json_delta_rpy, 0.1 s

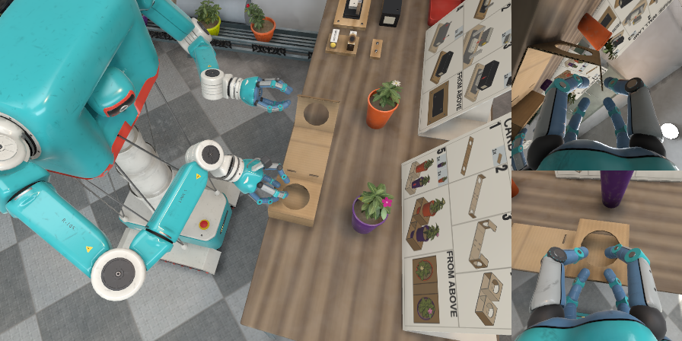R 542 -101 77, 76 10 -64, -35 -76 -54, 37, tips 0 -25 123, 24 0 123, 0 25 123, -25 0 123. L 500 157 110, 100 -1 -1, 1 100 7, 34, tips 0 23 123, 23 0 123, 0 -24 123, -24 0 123. Base. Camera 647 -459 883, -19 43 -88, 96 26 -8

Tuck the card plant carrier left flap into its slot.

{"right": {"position": {"x": -0.1, "y": 0.0, "z": -1.0}}, "left": {"position": {"x": 1.7, "y": 1.1, "z": 0.5}, "rotation": {"roll": -1.1, "pitch": 0.0, "yaw": 0.1}}}
